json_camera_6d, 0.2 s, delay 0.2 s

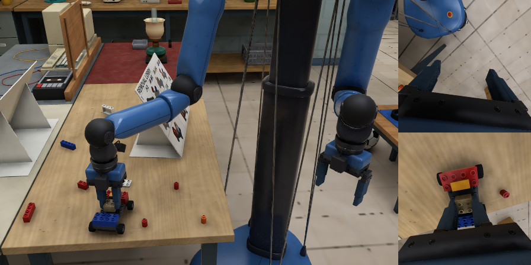R -248 197 1026, 0 88 48, 99 5 -9, 30. L 353 144 929, -1 87 49, 66 37 -65, 94. Base. Camera 737, 1 -87 -49
{"right": {"position": [-0.248, 0.197, 1.026], "rotation": [0.104, -0.481, 0.870, 0.995, 0.053, -0.090], "gripper": 0.030}, "left": {"position": [0.353, 0.144, 0.929], "rotation": [0.748, -0.322, 0.581, 0.664, 0.373, -0.648], "gripper": 0.094}, "base": [0.000, 0.000, 0.000]}

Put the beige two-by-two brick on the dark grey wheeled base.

{"right": {"position": [-0.248, 0.201, 1.029], "rotation": [0.104, -0.481, 0.871, 0.995, 0.053, -0.090], "gripper": 0.000}, "left": {"position": [0.353, 0.144, 0.929], "rotation": [0.748, -0.322, 0.581, 0.664, 0.373, -0.648], "gripper": 0.094}, "base": [0.000, 0.000, 0.000]}
